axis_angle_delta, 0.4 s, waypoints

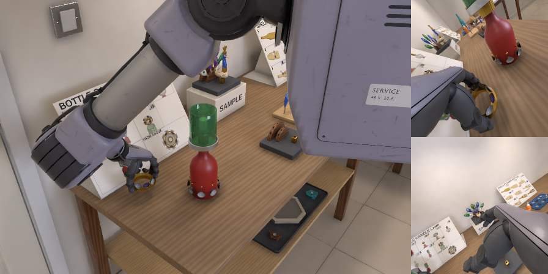R 583 10 358, -21 84 -50, 97 24 1, 85, tips 15 -3 124, 25 97 125, 5 97 125, -15 97 122, -38 96 106. L 348 488 50, 0 0 -100, -89 46 0, 73, tips 15 -4 124, 25 -91 126, 5 -92 125, -11 -40 60, -27 -38 54. Base. Camera -459 170 742, 83 14 -54, 16 -99 -1

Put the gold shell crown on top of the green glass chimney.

right position: 0.0 0.0 -0.1; gripper: 8.5; thumb: 0.0 0.0 0.0; index: 0.0 0.0 0.0; middle: 0.0 0.0 0.0; ring: 0.0 0.0 0.0; little: 0.0 0.0 0.0
left position: 0.0 0.0 9.6; rotation: -0.01 -0.01 -1.00 16.1; gripper: 5.8; thumb: 0.0 -0.9 0.0; index: 0.0 0.3 0.0; middle: 0.0 0.6 0.0; ring: 0.0 -0.1 -0.2; little: 0.0 -0.1 -0.2
base: 0.0 0.0 0.0
